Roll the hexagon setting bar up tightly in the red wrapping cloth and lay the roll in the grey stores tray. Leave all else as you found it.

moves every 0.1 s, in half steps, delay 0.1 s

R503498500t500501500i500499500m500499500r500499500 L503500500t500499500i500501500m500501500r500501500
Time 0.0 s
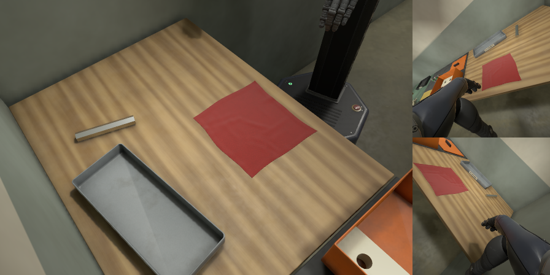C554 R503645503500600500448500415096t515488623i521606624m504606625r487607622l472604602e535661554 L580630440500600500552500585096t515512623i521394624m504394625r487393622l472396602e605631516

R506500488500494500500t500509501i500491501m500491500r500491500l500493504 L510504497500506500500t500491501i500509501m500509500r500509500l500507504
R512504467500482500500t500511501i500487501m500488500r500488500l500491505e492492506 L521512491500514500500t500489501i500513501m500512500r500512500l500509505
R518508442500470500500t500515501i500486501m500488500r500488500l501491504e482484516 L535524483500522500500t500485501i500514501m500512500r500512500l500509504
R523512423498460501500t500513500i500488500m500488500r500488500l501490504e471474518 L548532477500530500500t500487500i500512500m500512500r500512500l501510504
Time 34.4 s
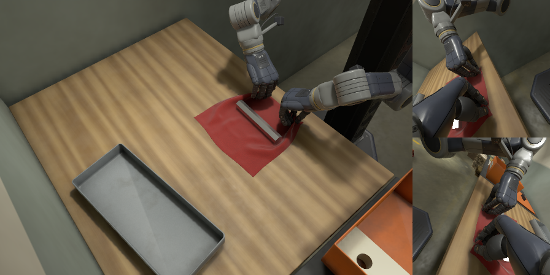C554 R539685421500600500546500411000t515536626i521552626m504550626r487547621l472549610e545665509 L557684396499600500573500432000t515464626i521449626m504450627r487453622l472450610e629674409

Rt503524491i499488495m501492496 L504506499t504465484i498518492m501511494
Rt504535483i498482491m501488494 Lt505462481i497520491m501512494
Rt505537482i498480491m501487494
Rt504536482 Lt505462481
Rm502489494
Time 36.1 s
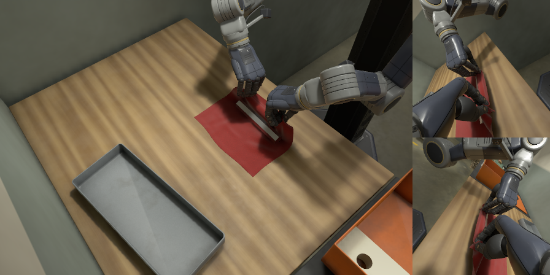C554 R526672412500600500546500411000t515540625i521551626m502548625r487547621l472549610e529655500 L545672386500600500573500432000t516461625i523450626m507451627r487453622l473451609e611666400

R474516480 L473514478
R475518481 L475518481
R476518483 L478520482
R480516485 L482516484
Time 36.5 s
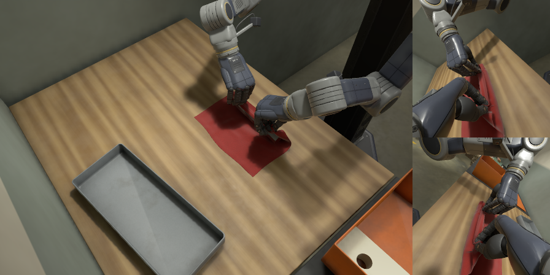C554 R519675407500600500546500411000t515540625i521551626m502548625r487547621l472549610e527652496 L538675381500600500573500432000t516461625i523450626m507451627r487453622l473451609e607664397

R491510492 L491510492
R499504498 L499502498
hold
hold
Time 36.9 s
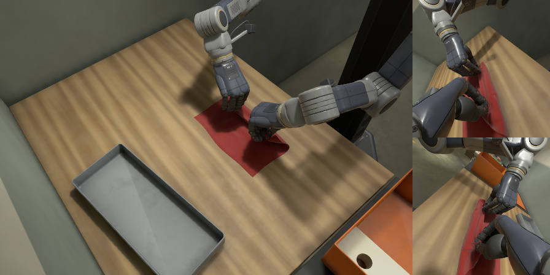C554 R517678404500600500546500411000t515540625i521551626m502548625r487547621l472549610e526652494 L535678379500600500573500432000t516461625i523450626m507451627r487453622l473451609e606663396

hold
hold
L500500500
R503500500 L500502500
hold
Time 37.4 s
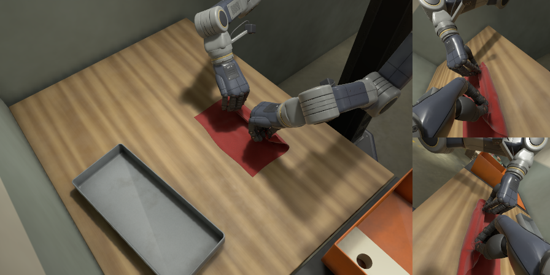C554 R517678405500600500545500411000t515540625i521551626m502548625r487547621l472549610e526652495 L535678379500600500573500432000t516461625i523450626m507451627r487453622l473451609e606663396

hold
R500500500
hold
Rt504530485i499483492m503493496r500503501l499503500 Lt503468484i497516492m498510494r500497500l499497501
Rt502509495i500501499m501508500r499512502l498513502 Lt501490495i499498500m497495499r499486502l496487502
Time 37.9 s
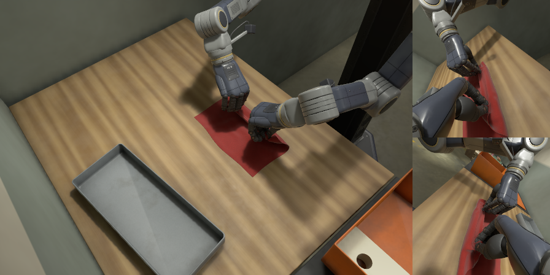C554 R516678404500600500545500411000t515540625i521551626m502548625r487547621l472549610e526652494 L535678379500600500573500432000t516461625i523450626m507451627r487453622l473451609e606663396

Rt501482500i501521500m501526501r499529502l498526501 Lt499518500i500477502m497476500r499474502l498473501
Rt500472501i501526500m500527500r500527500l500527500 Lt500526500i500470501m498475500r500475500l501472499
Rt500469500i501522499m501521499l502518499 Lt499532500i499475498m499479499
Rt500484500i500513499m501512499r501508498l502509499 Lt500516499m500487498r501492498l502490498
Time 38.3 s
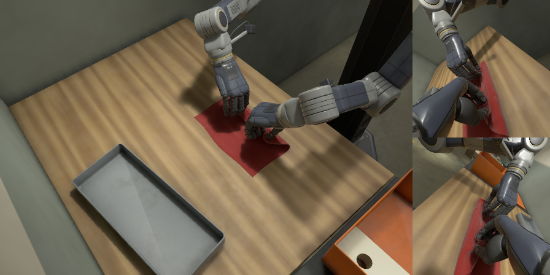C554 R516678404500600500545500411025t515528625i521568626m503569626r486571624l470572611e526652494 L535678379500600500573500432025t515472625i522431628m504432627r487430624l470427611e606663396

Rt500495499r501505499l502505499 Lt500505499i500497498m500494499r500493499
Rm500503500 Lt500499500r500495499
Rt500501500
hold
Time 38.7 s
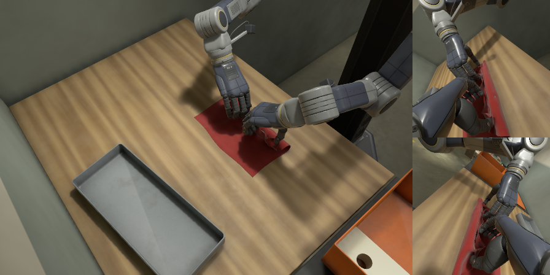C554 R516678404500600500545500411053t515513624i521580625m504580625r488580622l473582610e526652494 L535678379500600500573500432053t515488624i521419625m504420625r487420622l472417609e606663396

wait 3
R503498500
R504488502500502500500e491492502 L504488502500498500500
R506470501500504500500 L505472503500496500500
R507468502500516500500 L507470505500482500500
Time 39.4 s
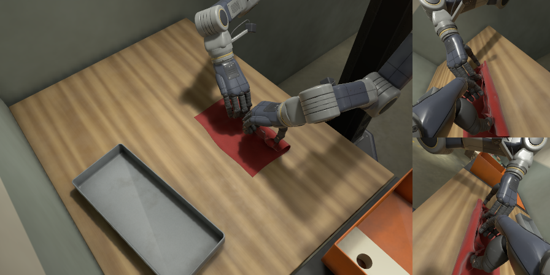C554 R517676404500600500545500410052t515513624i521580625m504580625r488581622l473582610e525651495 L535676379500600500574500432052t515487624i521419625m504420625r487419621l472417609e606663396

R508484501500538500500 L507484505500462500500
R510496503500554500500 L508496507500448500500
R511500504500558500500 L509500508500440500500
R511502501500560500500 L510502510500440500500
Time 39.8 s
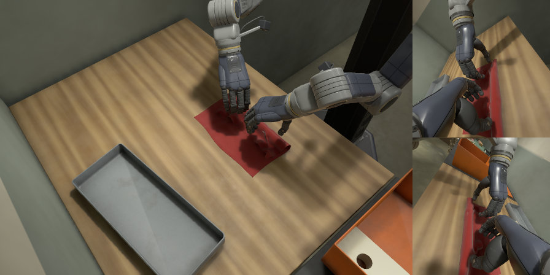C554 R518673405500600500515500401052t515513624i521581625m504580625r488581622l473583610e528654497 L536673380500600500591500459052t515487624i521419625m504420625r487419621l472417609e609665400

R510504500500560500500 L509504508498440501500
R511508501500552500500 L508506507498446501500
R510510503500542500500 L508510507500458500500
R507520502501528502500 L507522505500472500500
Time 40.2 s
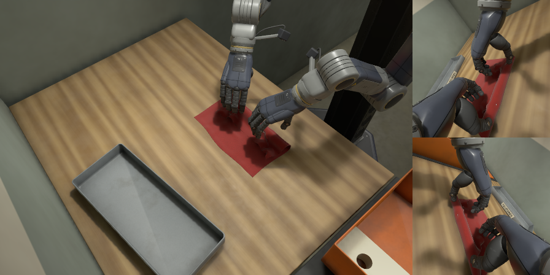C554 R520675405500600500473500404052t515513624i521581625m504580625r488581622l473583610e535660498 L538675382500600500600500500052t515487624i521419625m504420625r487419621l472417609e617670406

R506538501e519514508 L504536502500488500500
R504542499e520512512 L503542500
R501534502500500500500e517510509 L501536502
R501520502 L502520503
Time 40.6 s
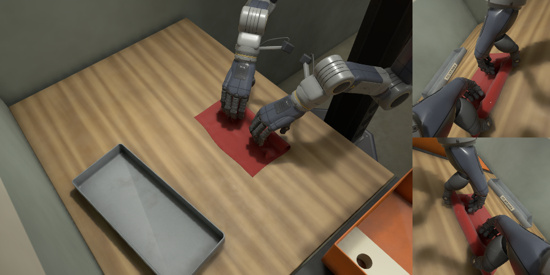C554 R521682405500600500465500406052t515513624i521581625m504580625r488581622l473583610e540663499 L538682382500600500600500509052t515487624i521419625m504420625r487419621l472417609e623672409

R503508500 L504508502
hold
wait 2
R501498502t500509500i500492500m500492500r500492500l500493500 Lt500491500i500509500m500508500r500508500l500510500
Rt500512500i500488500m500488500r500488500l500490500 Lt500487500i500512500m500512500r500512500l500514500
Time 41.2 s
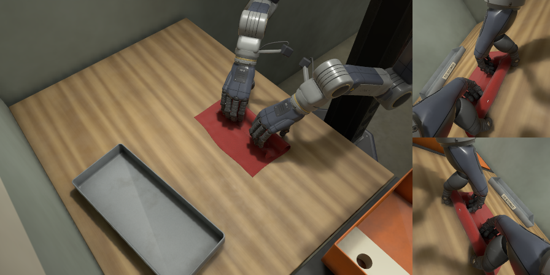C554 R521684405500600500465500406052t515513624i521581625m504580625r488581622l473583610e542664500 L539684382500600500600500509052t515487624i521419625m504420625r487419621l472417609e625673410

Rt500512500i500488500m500488500r500488500l500490500 L501498502t500488500i500512500m500512500r500512500l500513500
Rt500510500i500488500m500488500r500488500l500490500 Lt500490500i500511500m500512500r500512500l501511500
Rt500511500i500498500m500495500r500495500l500490500 Lt499490500i500501500m500505500r500507500l501505500
Rt499499499i500499499m500495500r500494500l500495500 Lt499501500m500505500r500505500l500505500
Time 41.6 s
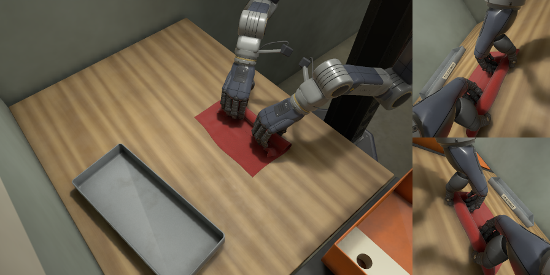C554 R521684405500600500465500406033t516522625i521572626m504567625r488567622l473571610e542664500 L538684382500600500600500509032t516478625i521427626m504433625r487433621l472432609e625673410

Rt499509498i500490498m500498499r500494500l500494499 Lt499491498i500508498m500502499r500504500
Rt500521494i500482497m500494498 Lt501479494i500516497m500506498l500503500
Rt502534488i499477494m500491496l500496500 Lt502466488i499522495m500509496
Rt502537486i499475493m500491496 Lt502464486i499523494m500510496
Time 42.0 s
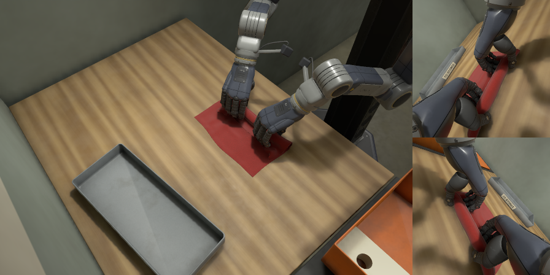C554 R521684405500600500464500407029t517523625i521572626m504563625r488560622l472562609e542664500 L539684382500600500600500509029t517476625i521427626m504437625r487439622l472437609e625673410

Lr500501500
Rt499531488m501492497 Li500522494
Rt499531488m501491497r500499500l500499500
R501498502t499532487i501475492r500498500 Lt499470487i500523493m501510496r500501500l500501500
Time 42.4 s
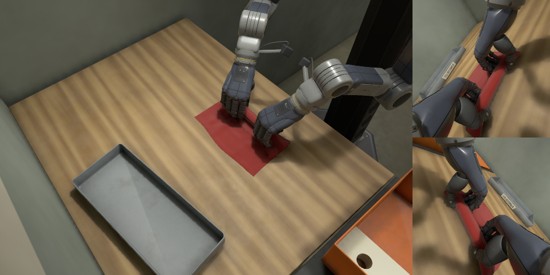C554 R521684405500600500464500407023t520529624i520571626m504562625r488559622l472561609e542664500 L539685382500600500600500510021t520469623i520429626m503438625r487440621l472438609e625673410

Rm501490496l500499500 L503498498
R501498504l500499500 Lr500501500
L503496498
Rm500490496
R500498503 L505496496
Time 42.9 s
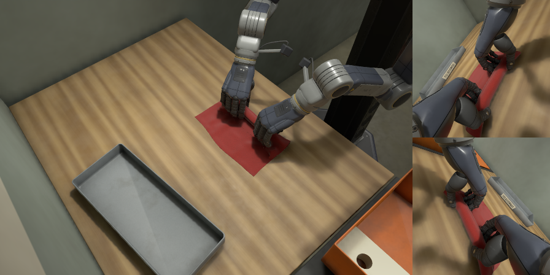C554 R520684406500600500464500407022t522529624i521571626m505562625r488557622l472559609e542664500 L539684382500600500600500509020t521469623i521429626m503438625r487441621l472439609e625673410

Lt498471488
R499498506t497532487
hold
R498496504502498499500l500499500 L505494496502500499500l500501500
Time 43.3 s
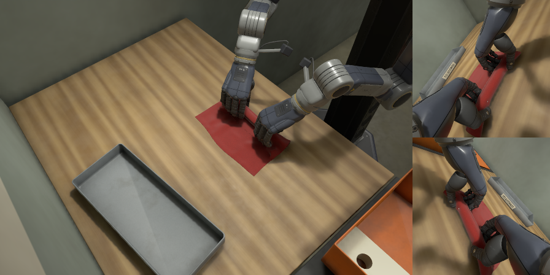C554 R521684406500600500464500407022t523530624i522571626m504561625r488557622l472559609e542665500 L539684382500600500600500509020t522468623i521429626m503438625r487442621l472439609e625673410

R500488503505498493500i499474492r500499500 L505486496505500493500
R497482502510500487500 L503480495509500485500
R497476502515500480500t496530488 L501476494515500480500
R496476501519498475500t496529488i498474493 L499476493519500475500
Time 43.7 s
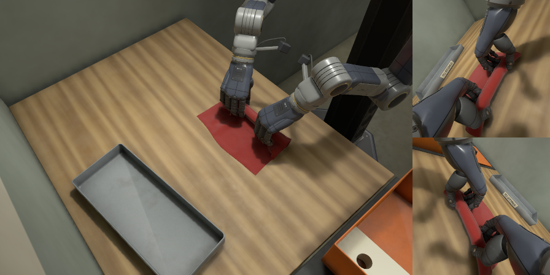C554 R521682406508600506464508407021t524531624i522571626m504562626r488556622l472558609e538662498 L539682382507600505599492509020t522468623i521429626m503438625r487442621l472440609e621671408

R494478499520498474500 L498478491521500471500e427464478
R492484499520498474500t495528489m500490496 L497484492521500471500i500524493
R489494499520500474500t495526490i500475493r500499500l500499500 L497494492520500474500
R489502496517500476500t495525490i500476493 L495502491518500478500t497471488i499524493r500501500
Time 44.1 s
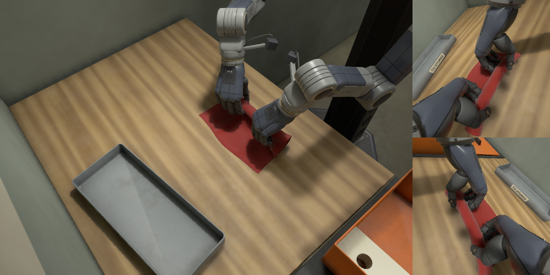C554 R520679406528594521469529410020t524531624i520571627m504562626r488556622l472558609e529654490 L538679382527594520596471506019t523468623i521429626m503438625r487442621l472440609e607665404

R489508496514500482500t495524492i500477494m501491497 L495508491515500480500m501511496
R492512496509500488500t494522492 L495512491510500487500
R493510498505500493500t494522493i500478494 L498512491507500492500
R494508499t494521493l500499500 L499508493
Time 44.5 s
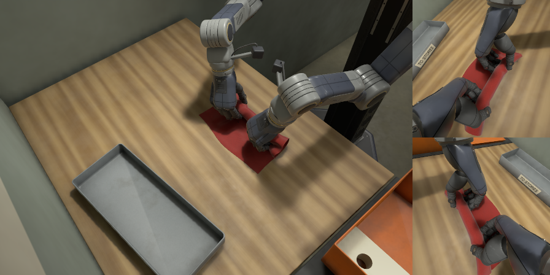C554 R519681404539587530473542413020t524531624i520571627m504562626r488555622l472557609e526650484 L537681381539587529591459502019t523467623i521428626m503438625r487442621l472440609e600660400

R496504501t494519494i500479495 L499504496
R497502502500498500500t494518494m500492497r500499500 L502502496i500525493
Rt493518494i500481495
hold
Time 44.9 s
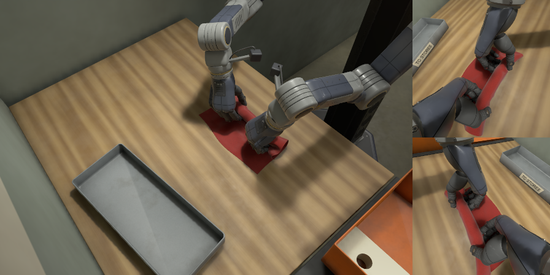C554 R518682404540587530474542413021t524530624i521570627m504561626r488555622l472556609e526649483 L537682380539587530591458502019t523467623i521429626m503438625r487443621l472440609e599659400

Rt493517495 L503500498l500501500
hold
Lr500501500
Lt496472488i499524493e487494516
Le476490531
Le473486537
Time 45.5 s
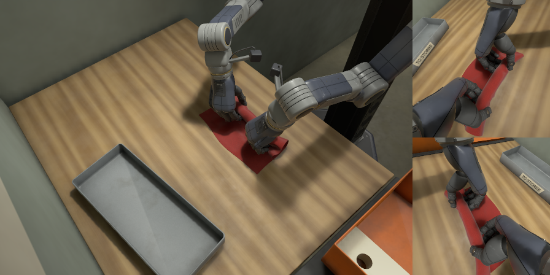C554 R518683404540587530474542413021t524529624i521570627m503560626r488554622l472556609e526649482 L537683380539587530591458502019t523468623i521429626m503438625r487443621l472441609e599659401

Le473482537
Le472478535
Le470476536
Le469474535
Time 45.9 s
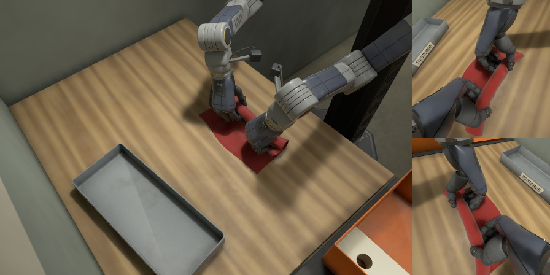C554 R518683404540587530474542413021t524529624i521570627m503560626r488554622l472556609e526649482 L537683380539587530591458502019t523468623i521429626m503438625r487443621l472441609e593656410

L503498498499500498500i499523493e470470533
Le469466532
Lt496473489e471462531
Le469458529
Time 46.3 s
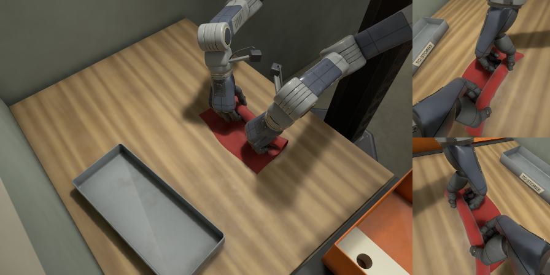C554 R518683404540587530474542413021t524529624i521570627m503560626r488554622l472556609e526649482 L537683380539587530591458502019t523468623i521429626m503438625r487443621l472441609e587650418

Le470454526
Le470452523
Le475458517
hold
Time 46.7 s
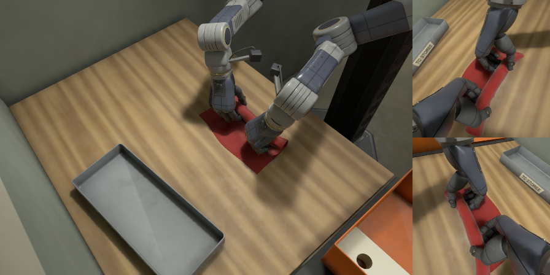C554 R518683404540587530474542413021t524529625i521570627m503560626r488554622l472556609e526649483 L537683380539587530591458502019t523468623i521429626m503438625r487443621l472441609e581641425

hold
hold
R503498500500500500500 L503498500500500500500
hold
hold
